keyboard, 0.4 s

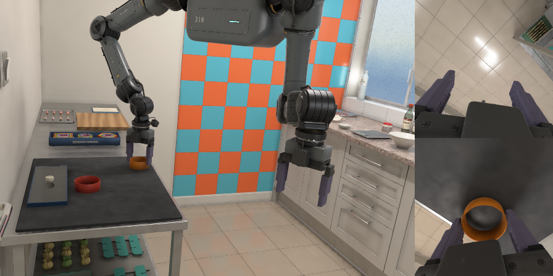R -219 481 1392, 0 100 0, -95 0 32, 72. L 250 334 825, 0 100 0, -79 0 61, 94. Base. Camera 524, 2 26 97, 100 -9 0

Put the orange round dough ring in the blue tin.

R> a5 r36 w6 x3
